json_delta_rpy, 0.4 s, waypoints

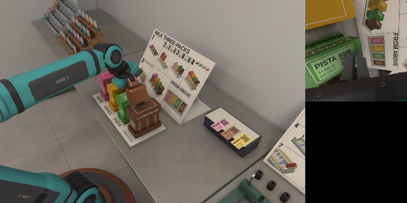R 431 94 148, 53 2 -85, 85 3 53, 6. Base. Camera 80 -555 694, 42 64 -64, 84 -54 0

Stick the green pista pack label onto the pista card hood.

{"arm": {"position": {"x": -9.2, "y": -0.3, "z": 4.8}, "rotation": {"roll": 0.0, "pitch": 0.3, "yaw": 0.0}, "grip": 0.08}, "base": {"forward": 0.1, "left": -0.2, "turn_left": 0.0}}
